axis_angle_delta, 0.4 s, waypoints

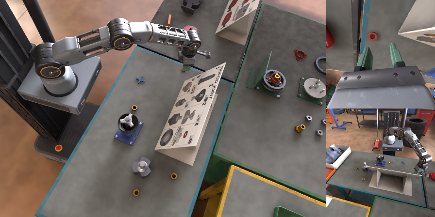R 600 309 82, 0 0 -100, 37 -93 0, 45. Base. Camera 603 -498 1150, -4 44 -90, 96 26 9

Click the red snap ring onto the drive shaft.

position: 0.1 -0.2 0.1; rotation: 0.00 0.03 -1.00 0.5
base: 1.1 0.0 1.2
